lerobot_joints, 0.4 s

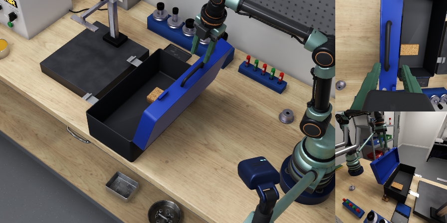R joints -10 3 79 89 -78, 403 72 388, 16 3 -99, 99 -4 16, 36. Camera -148 974 1396, 38 -51 -77, -79 -61 2
{"j1.pos": -10.1, "j2.pos": 2.5, "j3.pos": 79.5, "j4.pos": 88.5, "j5.pos": -77.7, "grip.pos": 45}

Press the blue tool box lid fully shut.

{"j1.pos": -10.6, "j2.pos": 0.4, "j3.pos": 82.1, "j4.pos": 87.6, "j5.pos": -79.4, "grip.pos": 45}
